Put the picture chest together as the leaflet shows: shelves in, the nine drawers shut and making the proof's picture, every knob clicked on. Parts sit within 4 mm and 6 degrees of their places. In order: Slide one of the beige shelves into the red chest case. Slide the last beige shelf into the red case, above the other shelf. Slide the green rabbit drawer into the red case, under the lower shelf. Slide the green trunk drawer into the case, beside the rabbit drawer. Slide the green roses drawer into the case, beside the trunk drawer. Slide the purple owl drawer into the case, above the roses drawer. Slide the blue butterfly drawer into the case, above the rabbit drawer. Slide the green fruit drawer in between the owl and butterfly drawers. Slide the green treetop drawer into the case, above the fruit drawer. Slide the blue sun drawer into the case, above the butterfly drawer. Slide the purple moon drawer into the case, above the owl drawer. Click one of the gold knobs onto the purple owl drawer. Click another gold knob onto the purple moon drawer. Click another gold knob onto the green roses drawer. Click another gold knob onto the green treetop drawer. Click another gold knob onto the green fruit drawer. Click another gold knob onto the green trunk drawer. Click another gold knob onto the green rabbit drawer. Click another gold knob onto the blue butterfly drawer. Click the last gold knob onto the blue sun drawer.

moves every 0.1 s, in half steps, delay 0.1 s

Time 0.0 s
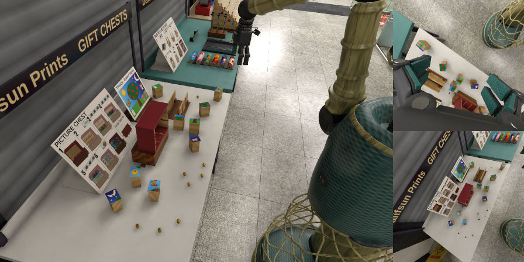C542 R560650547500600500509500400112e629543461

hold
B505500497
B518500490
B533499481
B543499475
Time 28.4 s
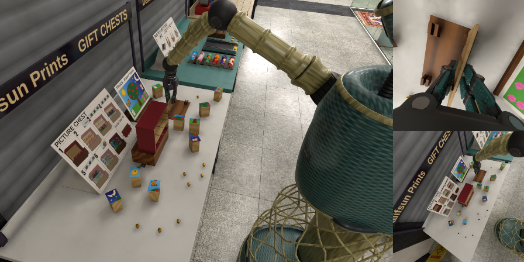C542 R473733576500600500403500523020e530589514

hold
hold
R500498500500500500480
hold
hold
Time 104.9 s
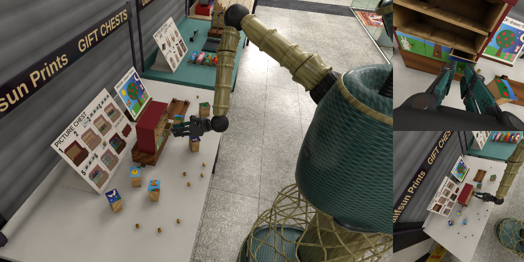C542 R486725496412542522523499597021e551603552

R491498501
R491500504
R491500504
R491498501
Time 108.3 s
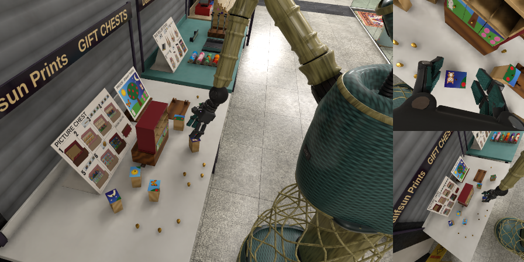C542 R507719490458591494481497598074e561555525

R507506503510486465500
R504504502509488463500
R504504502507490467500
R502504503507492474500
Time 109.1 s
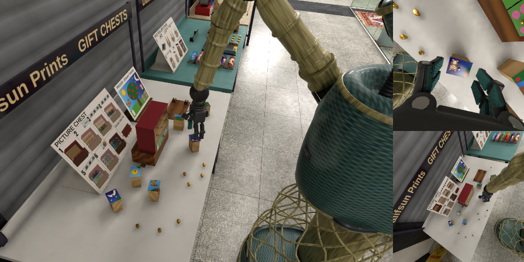C542 R510722492499600500466499594074e543550473

hold
hold
R499510498
R497522499500500500503
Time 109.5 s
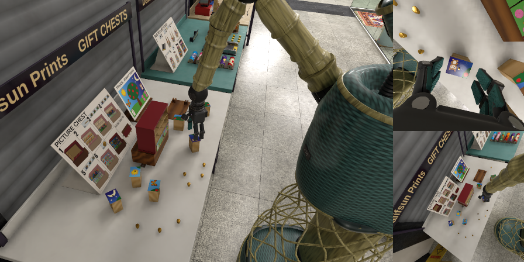C542 R510723492500600500465500594074e542551471

R498528501
R498528501500500500494
R500524500
R500516500500500500493
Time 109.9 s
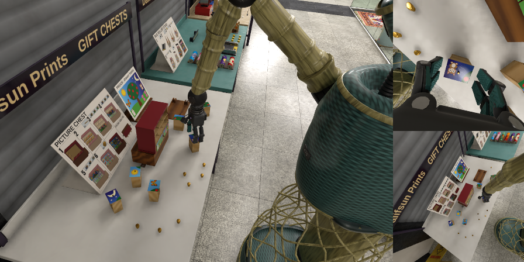C542 R509728492500600500465500594075e539555474

R502510499
R502506499
hold
hold
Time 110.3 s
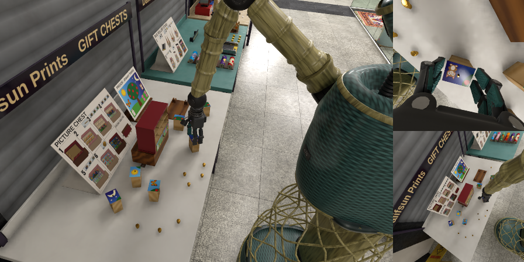C542 R509731492500600500465500594069e537558475

R500498500500502500480
hold
hold
hold
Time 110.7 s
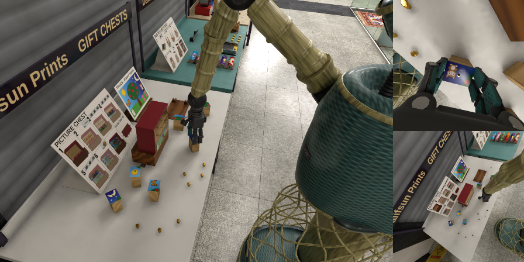C542 R509731492500600500466500594058e537557475

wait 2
R500474500
R502452499497502499500
R506456498490512492500e524472508
R509476499484522487500
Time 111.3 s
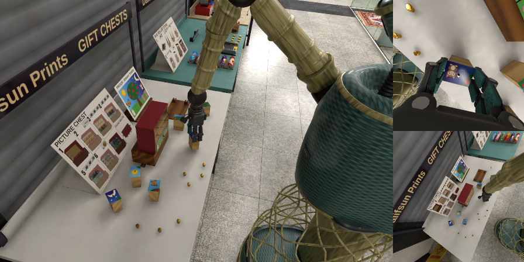C542 R509726492500600499467501594058e540553473

R506492501480526484500
R503496501479526483500
R503496498479526483500
R502496496481526486500
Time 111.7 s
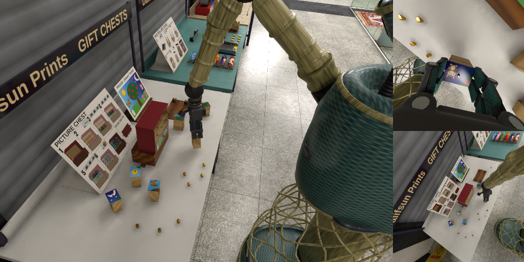C542 R511722492510598485485517597058e542553480

R501498497488516493500
R500500500
R500500500500500500500
hold
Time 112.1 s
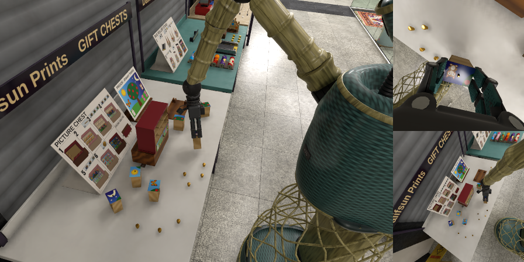C542 R511722491514596474499526596058e541555485

R501498497499502498500
R502498499491512494500
R502498499483522489500
R502498499480526487500
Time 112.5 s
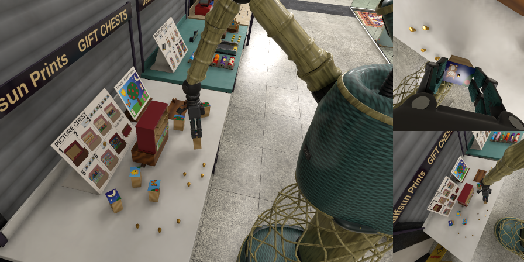C542 R511722491515595471503529596058e541555487

R501498497478528488500
R499496496479528490500
R499496496479528490500
R499498496477528491500e513520571
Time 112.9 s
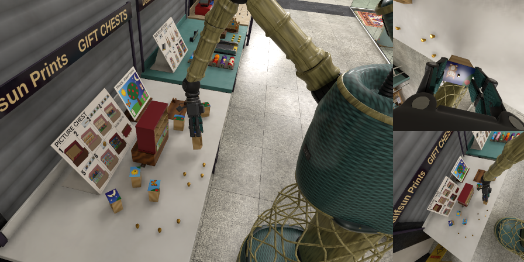C542 R511721491516588456523540589058e541559498

R498498497477528491500
R499496498477528491500
R499494498477528494500
R498494497477528494500
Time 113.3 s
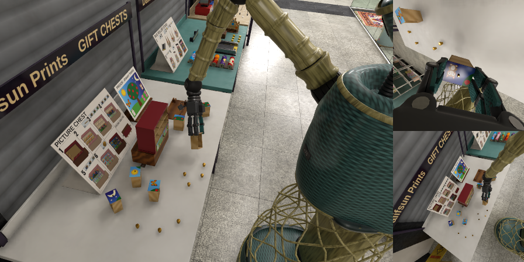C542 R511721490510577437546552571058e544563512

R498496497477528494500
R499496498478528495500
R499496498478528495500
R499494498476528497500
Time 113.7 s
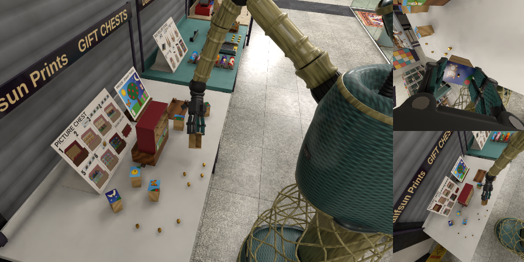C542 R510720490498565424562561550058e549568527

R496494498476528497500
R496496498477528498500
R496496498477528498500
R497494499477528498500
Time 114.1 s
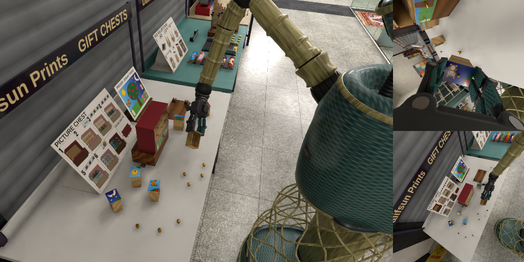C542 R509719489482551416572565524058e556575541

R497494499477528498500
R496494498477530498500
R496494498477530498500
R497494499477528501500
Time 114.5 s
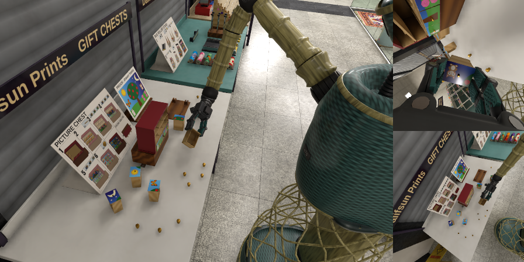C542 R508718489466538414575566500058e565584556

R498494501477528501500
R496496501477528498500
R496496501478530500500
R496496501477530501500
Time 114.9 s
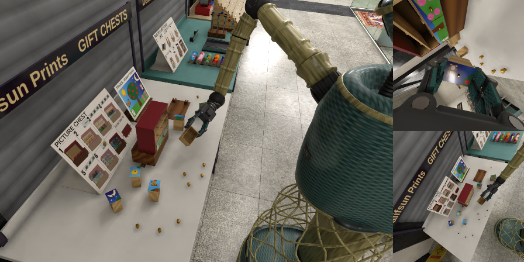C542 R507717489446522419572562469058e576595568

R496494501477530501500
R496494501478528500500
R497494499478528500500
R496494501479530502500
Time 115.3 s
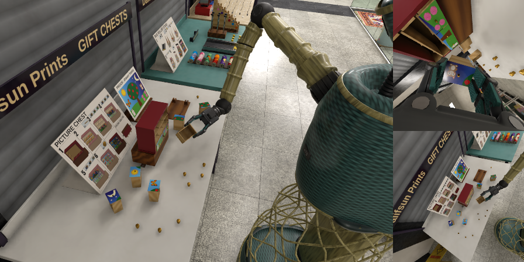C542 R506716490429509430562554443058e587608578

R497496502478530500500
R495496503478530500500
R496494501478530500500
R496494501478530500500
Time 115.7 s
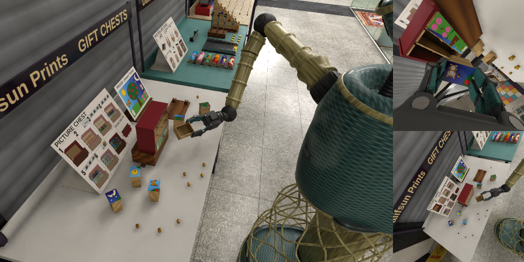C542 R505715490416500445549545425058e593622584

R496496501480530499500
R494496502480530499500
R494496502480530499500e460524486
R494496502482530498500
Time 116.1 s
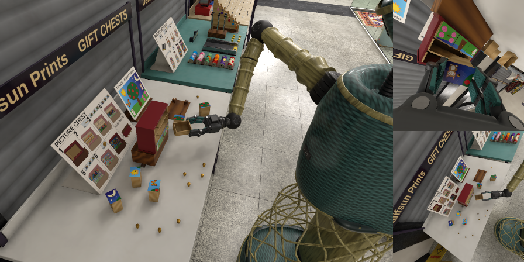C542 R503714491405493469527529408058e590630583

R494496502482532498500
R494496502481532496500
R491496501481532496500
R489496502482532495500
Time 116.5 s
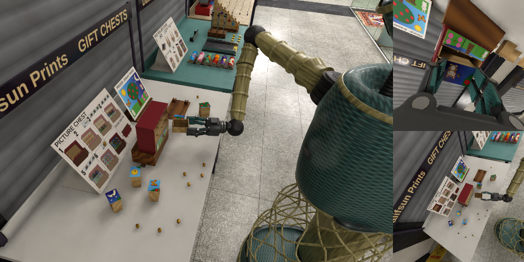C542 R502713492400493494505515401058e582635580

R489496502484530494500
R489496502487526494500
R488498500489520495500
R484498501493514497500
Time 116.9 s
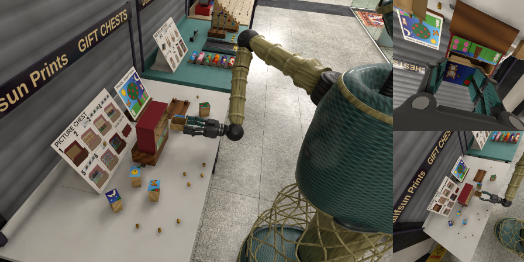C542 R500713493401498517483503401058e573639576

R482498502496508498500
R489498502
hold
hold
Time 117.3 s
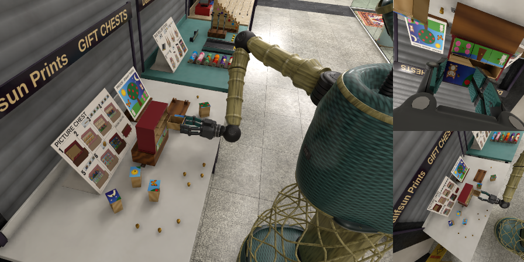C542 R497713494403500524476500403058e570640574

hold
R499498498
R496498498
R493498500501500502500
R491498501e492494496
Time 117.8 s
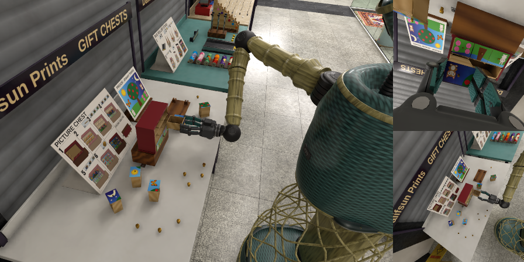C542 R497713494403500524476500403058e570639574

R491500501
R490500499
R491500501
R489500502
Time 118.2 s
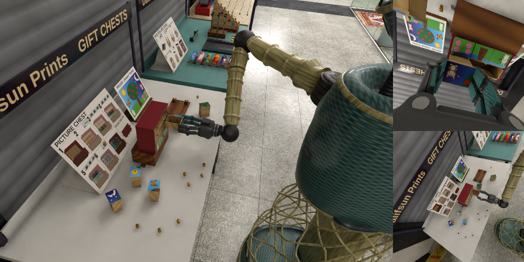C542 R494713494403500524476500403058e569639573

R489498502
R489498502
R489498502
R491500501
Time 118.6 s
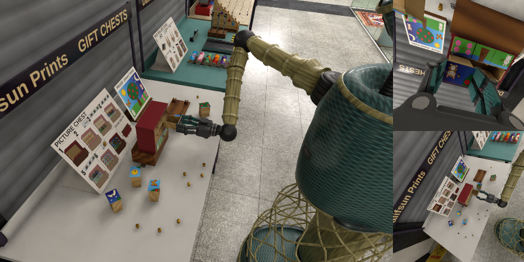C542 R492713495403500524476500403058e569638573

R491500501
R491500501
R489498502
R489498502
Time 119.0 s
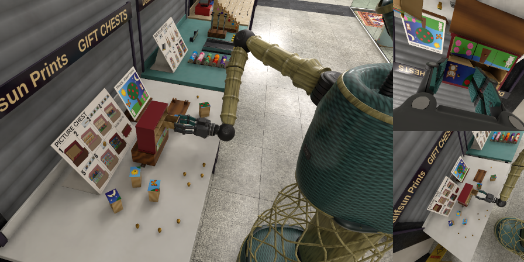C542 R490713495403500524476500403058e569638573

R489500502
R491500501
R491500501
R491500501
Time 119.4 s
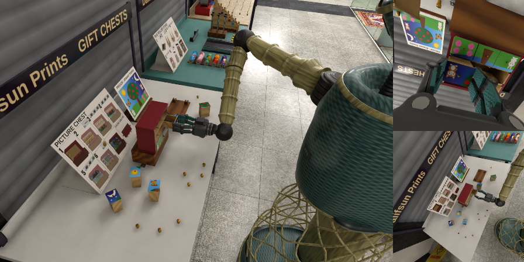C542 R487713496403500524476500403058e568638573

R491500501
R489498502
R488498500
R489498502
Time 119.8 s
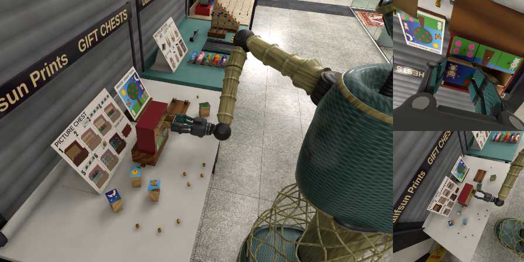C542 R485713496403500524476500403058e568637572

R489500502
R491500501
R491500501
R491498501
